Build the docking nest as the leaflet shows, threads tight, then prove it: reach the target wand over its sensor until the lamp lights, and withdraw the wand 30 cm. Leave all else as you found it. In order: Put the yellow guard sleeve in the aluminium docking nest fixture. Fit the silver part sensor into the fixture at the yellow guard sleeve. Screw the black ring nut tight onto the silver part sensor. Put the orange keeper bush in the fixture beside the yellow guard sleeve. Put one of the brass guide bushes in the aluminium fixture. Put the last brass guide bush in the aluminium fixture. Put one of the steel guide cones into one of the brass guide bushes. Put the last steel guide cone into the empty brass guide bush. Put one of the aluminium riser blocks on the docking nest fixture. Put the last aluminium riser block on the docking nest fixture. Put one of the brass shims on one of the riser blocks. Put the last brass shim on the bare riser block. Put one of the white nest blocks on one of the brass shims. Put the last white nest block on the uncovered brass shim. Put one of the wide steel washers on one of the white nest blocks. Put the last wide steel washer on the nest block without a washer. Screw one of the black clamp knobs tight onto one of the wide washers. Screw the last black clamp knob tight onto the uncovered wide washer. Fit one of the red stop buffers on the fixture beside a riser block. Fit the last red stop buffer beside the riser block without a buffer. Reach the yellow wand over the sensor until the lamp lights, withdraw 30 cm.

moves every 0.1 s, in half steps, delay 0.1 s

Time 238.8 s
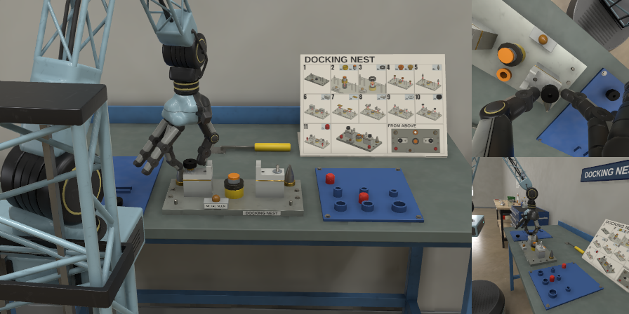C524 R474663614500600499418500443036t500469676i530625656m500529678r470622659e448507543

R500500500500454500500t500502500i500499501
R500500500500502500500t500505499i500496503m500492498r500501499
R499500501500552500500t500510497i500493506m500485495r500497502
R500500500500584500500t500514495i500493506m500480492r500493505
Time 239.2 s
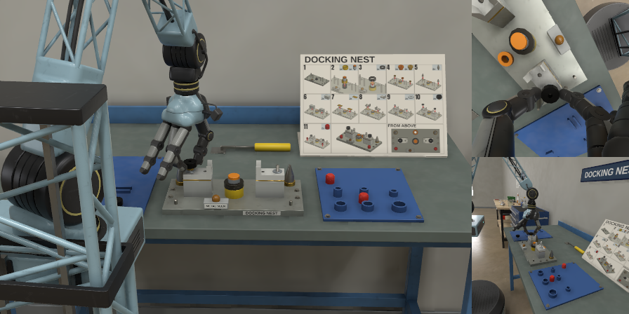C524 R475663614500600499427500431028t500473676i530622659m500524678r470620661e449507542

R500500500500598500500t500512495i500492506m500482493r500492506
R499500501500598500500t500513496i500492506m500481494r500495504
R499498501500598500500t500513496i500492506r500498501
R499498501500598500500t500514496i500492505m500481493
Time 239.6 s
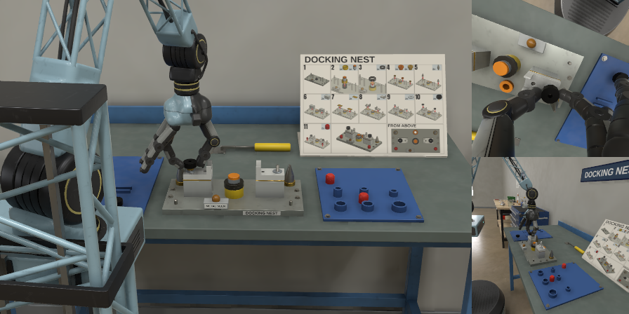C524 R474664614500600499401500484027t500473675i530614666m500524678r470609670e447507544

R500500500500598500500i500492505r500499500
R500500500501598499500t500513496i500492505m500482493r500495503
R499500501500598500500t500512496i500492505m500484494r500493504
R499500501500598500500t500511497i500492504m500484495r500493504
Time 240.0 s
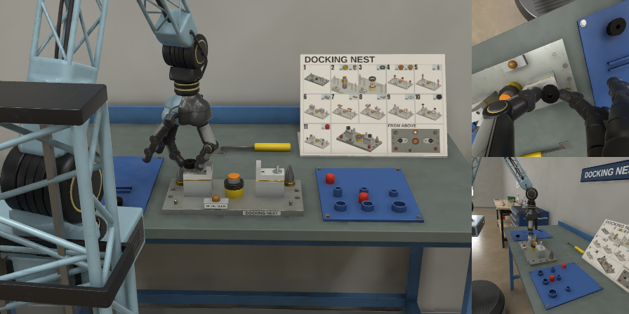C524 R474664614500600500414500551027t500473676i530605672m500524678r470606671e443507545

R501500501500598500500m500485495
R501500501500598500500t500511497i500496502r500496502
R501500501500598500500i500496502m500486495r500496502
R501500501500598500500t500510497
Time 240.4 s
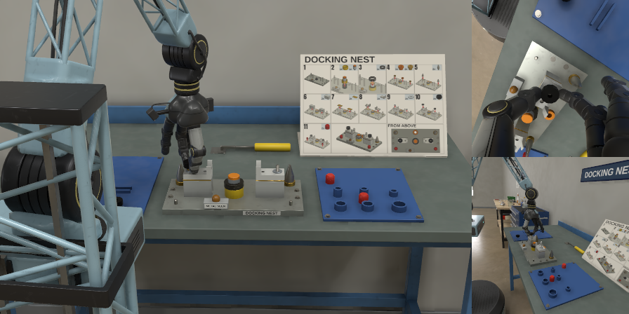C524 R475664614500600500466500594027t500473676i530597675m500524678r470600674e439507547

R500500500500598500500m500487496r500497501e471502512
R501500501500598500500i500499500
R501500501500598500500r500498501
R501500501500598500500m500488496r500498501
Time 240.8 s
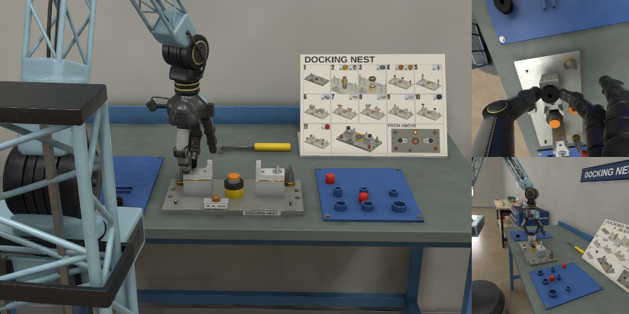C524 R475664614500600500533500594027t500473676i530594677m500524678r470597676e434508549

R500500500500598500500
R500500500500598500500
R501500499499598499500
R501500499499598499500
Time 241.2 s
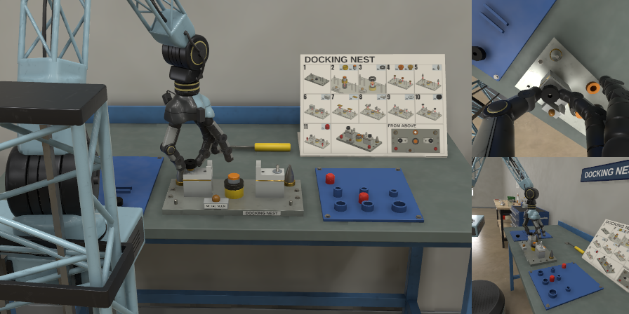C524 R475664614500600500590500544028t500473676i530594676m500524678r470595676e428509552

R500500500500600500500
R501500499501602499500
R501500499501602499500
R500500500500602500500
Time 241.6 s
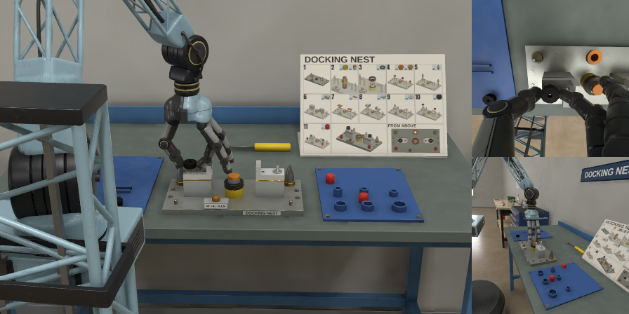C524 R475664614500600501599500483028t500473676i530594676m500524678r470595676e424510554

R500500500500602500500
R500500500500602500500e455514524
R499500499500604500500
R499500499500606500500
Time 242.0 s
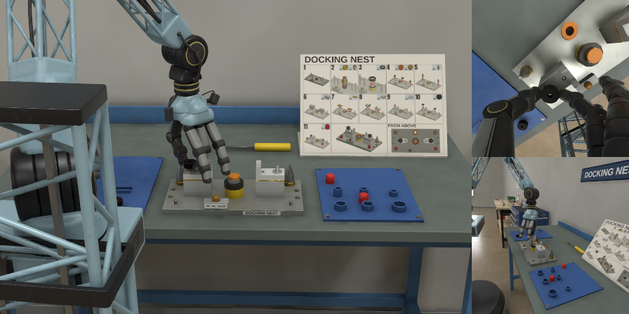C524 R475664614500600501563500422028t500473676i530594676m500524678r470595676e416512558

R500500500500606500500
R499500499500606500500
R499500499500588500500t500505499m500493498
R500498500500548500500t500501500m500499500
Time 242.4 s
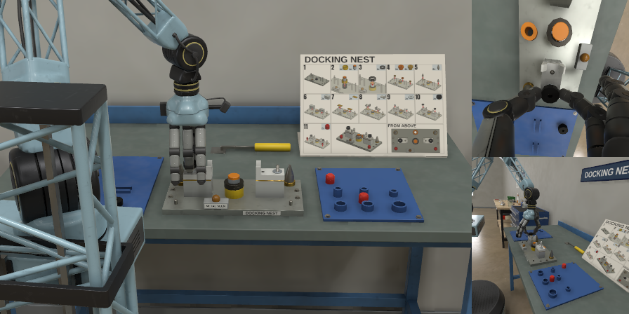C524 R474664614500600500494500400028t500473676i530594676m500524678r470595676e407516563

Rt500499500m500501500
hold
R499498499500500500500t500499500m500501500
Rt500499500
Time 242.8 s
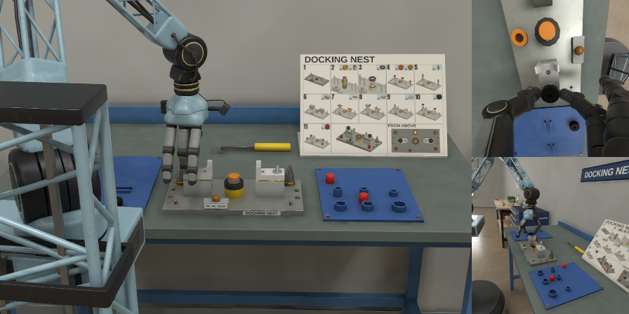C524 R474664614500600500481500402031t500471676i530594676m500526678r470595676e403517565

Rt500496500m500504500
Rt500496499
hold
R500500500500494500500t500499500i500514493r500514492
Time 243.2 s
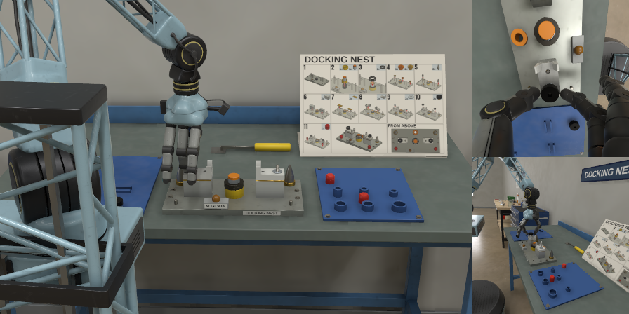C524 R474663614500600500481500402038t500468676i530594676m500529678r470595676e403517565

R501502501500462500500i500520489r500522487
R503502500500424500500i500522486r500523485
R503502500500400500500i500516489r500516489
R501500499500392500500i500512491r500510492
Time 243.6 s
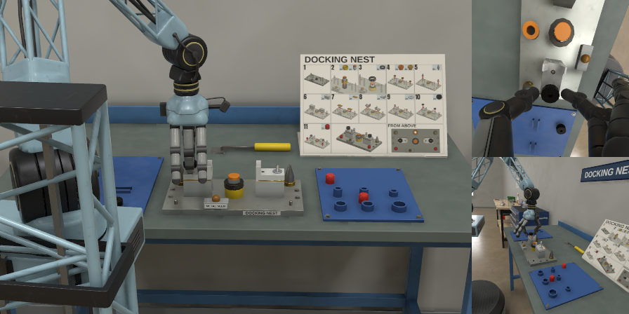C524 R475664614500600500515500401039t500468676i530614665m500530678r470616664e407515563

R500500500500392500500r500506495
R500498500500396500500i500504497
R500498500500398500500r500502498
R500498500500398500500
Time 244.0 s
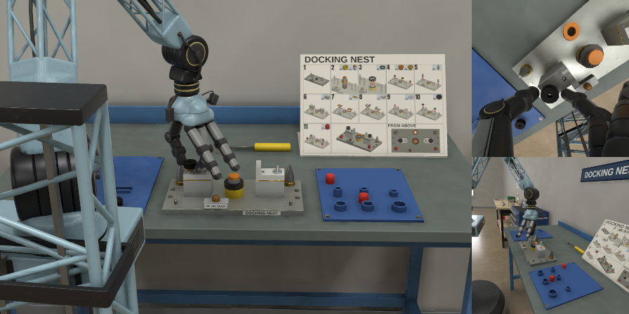C524 R475664614500600500578500438039t500468676i530624658m500530678r470624658e417512558

R501500501500398500500
R501502501500400500500i500502498
R500502500500402500500
R500500500500402500500
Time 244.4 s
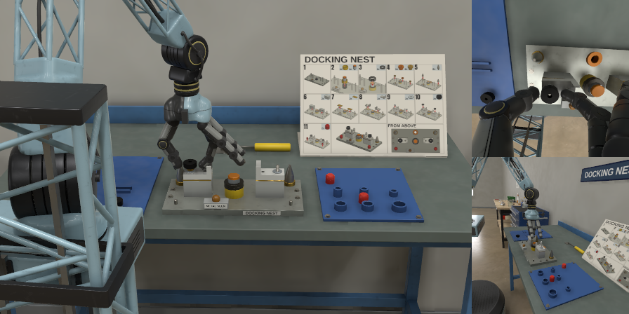C524 R475664614501600500600499504039t500468676i530623659m500530678r470625657e424510554

R501498501500402500500
R500498503500402500500i500503497
R500502500499402501500
R500500500499402501500
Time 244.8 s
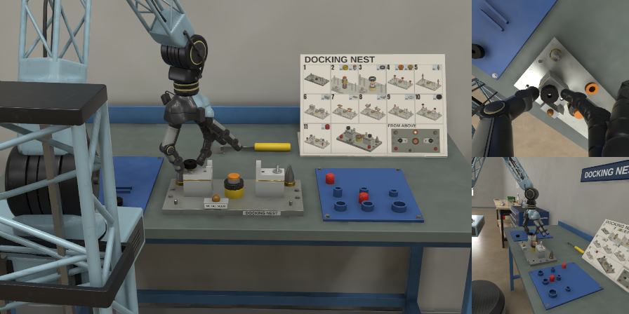C524 R475664614501600501574499567038t500468676i530623659m500529678r470625657e430508551

R500500500499402501500
R499498501500402500500e516498491
R499500499500402500500
R499500499500402500500
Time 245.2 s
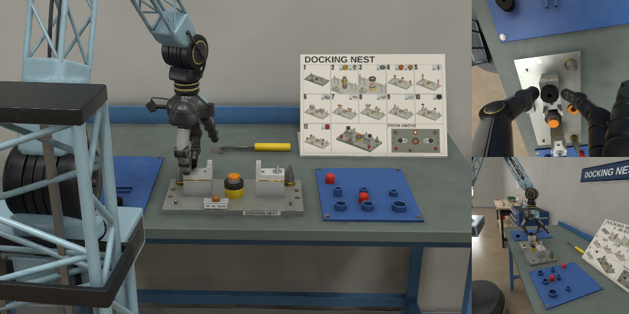C524 R474664615500600500505500600039t500468676i530622659m500530678r470625657e435508549

R501500499500402500500
R500500500499402501500
R500500500499402501500
R500500500500402500500
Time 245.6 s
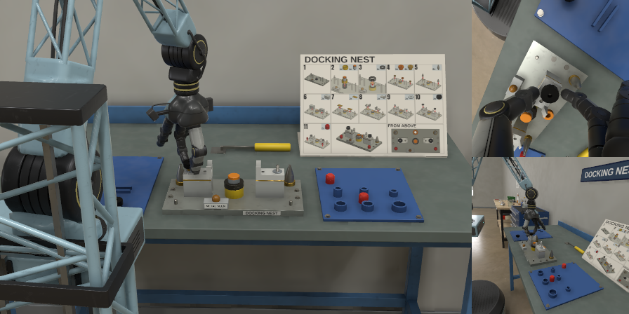C524 R474664614500600500447500585039t500468676i530622659m500530678r470625657e439508547

R500500500501404501500
R499500499500402500500
R500500500500402500500
R501500499500402500500
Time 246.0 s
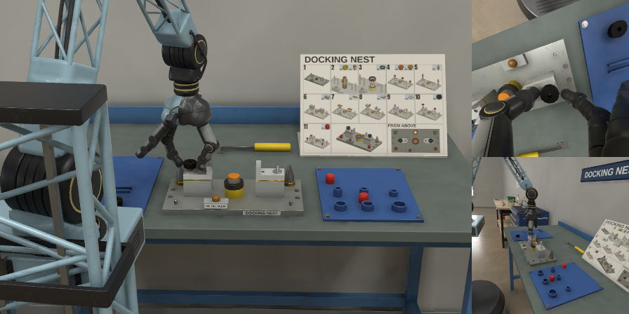C524 R474664614500600500405500532038t500468676i530622659m500530678r470625657e443507545

R501500499500402500500
R500500500500402500500
R500500500500402500500t500503500i500502498m500497500e514500494
R501500499500402500500t500505500m500495500
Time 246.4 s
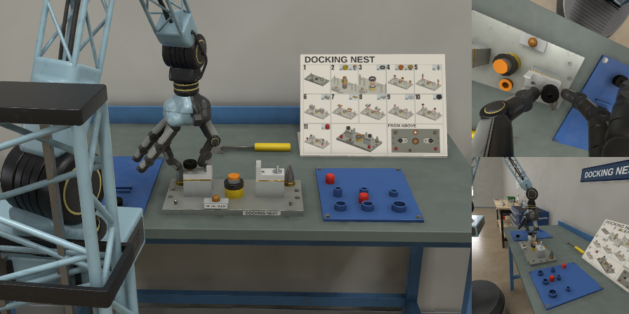C524 R474664614501600500410500456037t500469676i530622659m500529678r470625657e448507543

R500500500499406501500t500505500m500495500
R500500500499440501500t500502499m500498499
R500500500500482500500t500505498i500501499m500493497r500497503
R500500500501534499500t500510497i500498502m500485495r500493506
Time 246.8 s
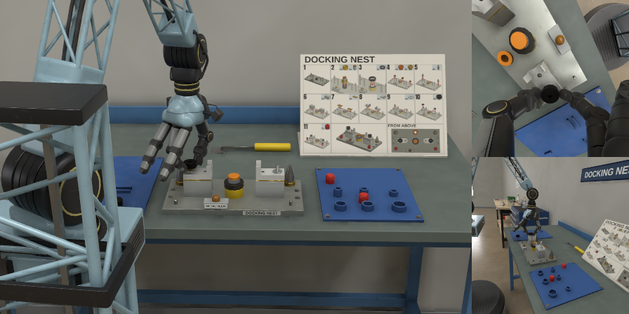C524 R475664614500600499438499422031t500472676i530621660m500526678r470625657e451508542

R500498500500572500500t500513496i500494505m500481494r500493506
R499498501500594500500i500492506m500482494r500492506
R499500501500598500500t500513496i500491506m500481494r500492506
R499498501500600500500t500513496i500493505r500492506
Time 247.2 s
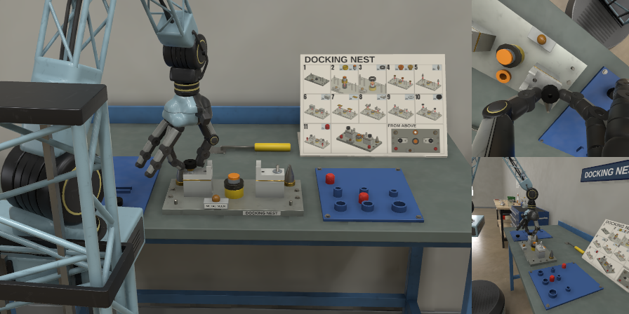C524 R474664614500600500408500461027t500473675i530614666m500524677r470616664e448508543

R499498501500598500500i500492505r500492505
R499500501500598500500i500492505r500492505
R499500501500598500500r500492505
R500500500500598500500i500495503m500482494r500492505
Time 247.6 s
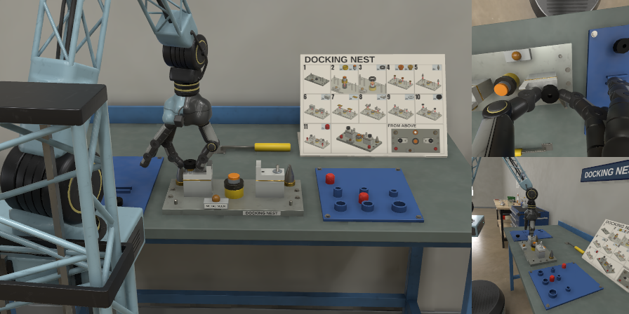C524 R474664614500600500404500529027t500473676i530605672m500523677r470607670e444508545

R501500501500598500500t500513496i500496502m500483494r500492504
R501500501500598500500
R501500501499598499500
R500500500499598499500t500512496i500497501m500484494r500496502
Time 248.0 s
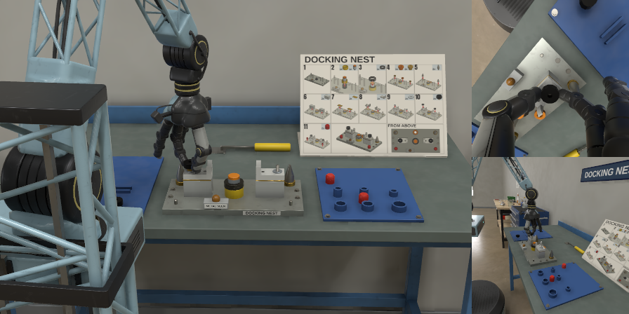C524 R474664614499600500444499583027t500473676i530600674m500523677r470598675e441508547

R500500500500598500500
R500500500501598499500i500497501
R501500501500598500500i500497501e471502512
R501500501500598500500
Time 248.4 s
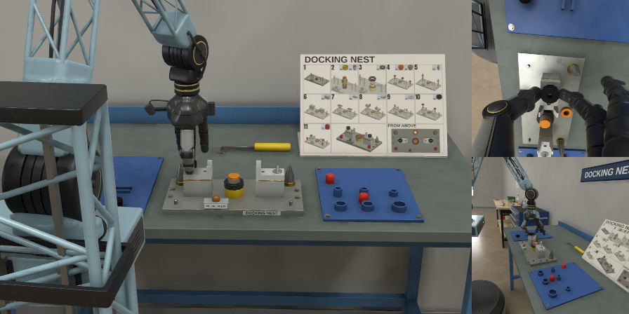C524 R474664614500600501510499599027t500473676i530597675m500523677r470595676e437508548

R501500501500598500500
R500500500500598500500t500513496m500483494
R500500500500596500500
R501500499500596500500
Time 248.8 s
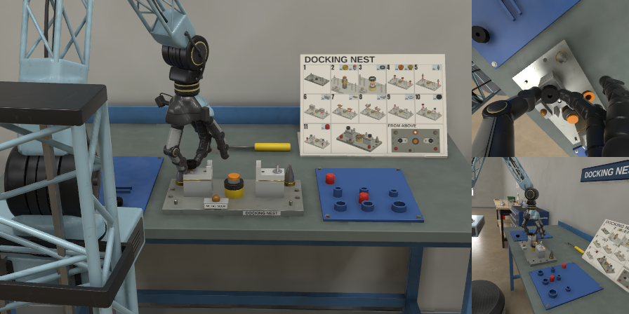C524 R475664614500600501571500570027t500473676i530595676m500523677r470595677e431508551

R500500500500598500500
R500500500500600500500
R500500500500602500500
R500500500500602500500
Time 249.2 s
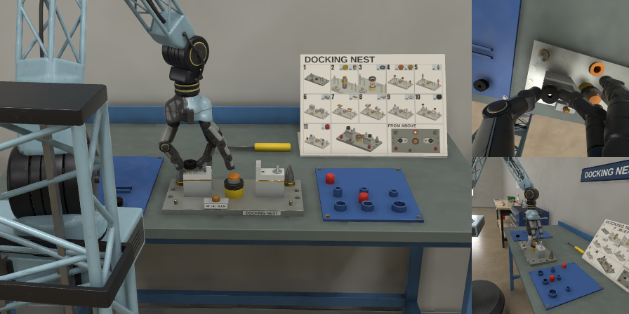C524 R475664614500600501600500509027t500473676i530595676m500523677r470595677e426509553

R500500500500602500500
R500500500499602499500
R499500499499602499500e455512524
R500500500500604500500
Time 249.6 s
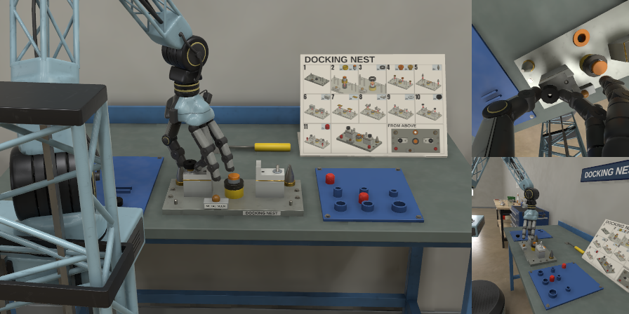C524 R475664614500600500580500441027t500473676i530595676m500523677r470595677e420511557

R499500499500604500500
R499500499500606500500
R499500499500606500500
R499500499500600500500t500509497m500487496
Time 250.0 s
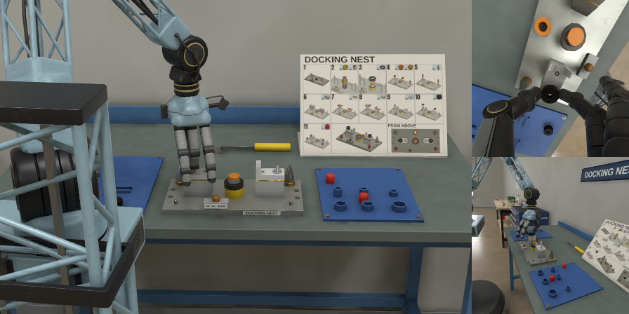C524 R474664614500600500519500402027t500473676i530595676m500524677r470595677e410514562

R500498500500566500500t500503499m500496499
Rt500499500m500501500
hold
R500498500t500499500
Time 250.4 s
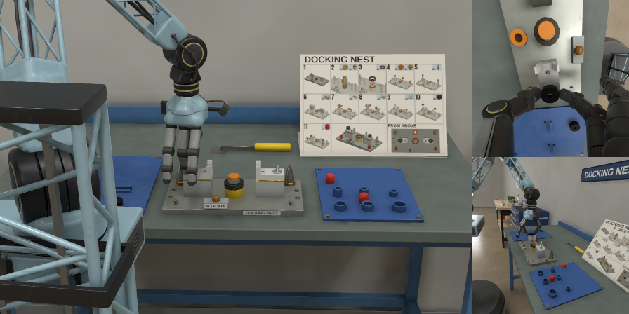C524 R474664614500600500481500402031t500471676i530595676m500525678r470595677e404517565

Rm500501500
Rt500497500m500503500
Rt500496500
hold
R500500500500478500500t500499500i500513493m500502500r500514493
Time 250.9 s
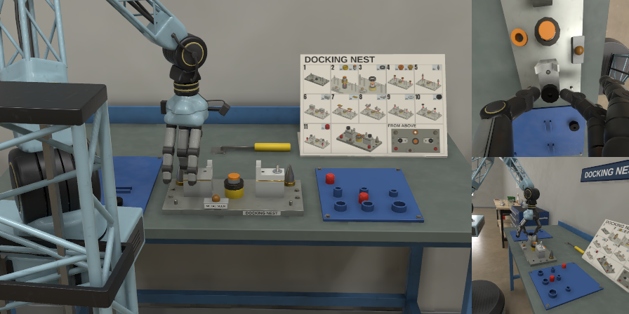C524 R474664614500600500481500402036t500469676i530595676m500528678r470595677e404517565

R500502500500438500500i500520489r500517491
R501502499500406500500i500520488r500517490
R503500500500394500500i500517488m500501500r500514490
R500500500500394500500i500511491r500512491
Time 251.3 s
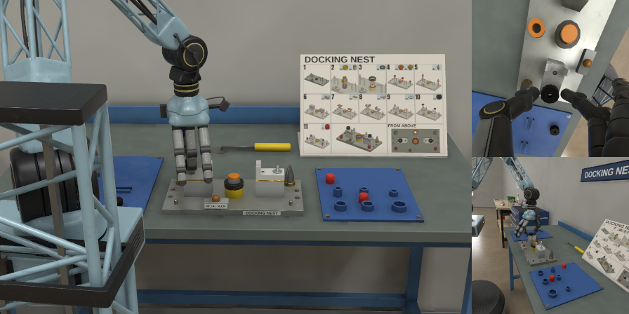C524 R475664614500600500527500404038t500468676i530614666m500529678r470611668e409515562

R500500500500396500500i500508493r500511491
R501500499500396500500
R501498501500398500500i500503498r500504496
R501498501500398500500
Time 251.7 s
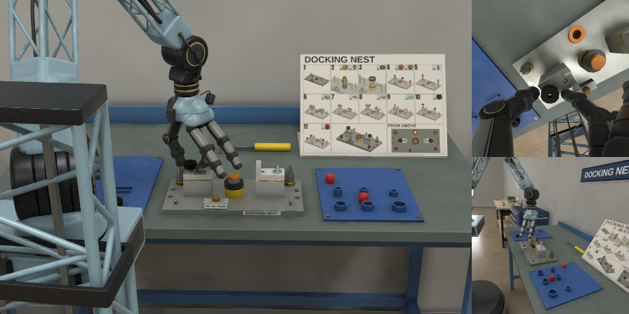C524 R475664614501600500585500447037t500468676i530623658m500528678r470623658e418511557

R501500501500398500500
R503502500500400500500
R500500500500402500500
R499500501499402501500e523496489
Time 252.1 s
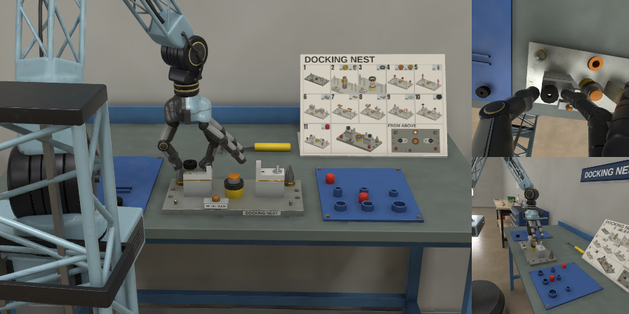C524 R475664614501600501599499515038t500468676i530625657m500530678r470624657e425509554

R499500501500402503500
R500502503499402501500m500504501
R501500501500402500500
R500498500500402500500
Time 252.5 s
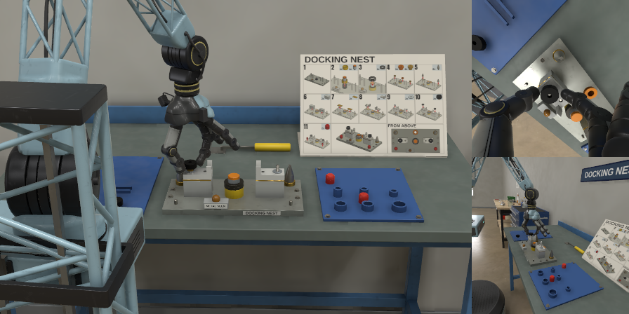C524 R475664614501600500567499575038t500468676i530625657m500530678r470624657e431509551

R497500500500402500500
R500500500499402501500
R500500500499402501500
R500500500500402500500
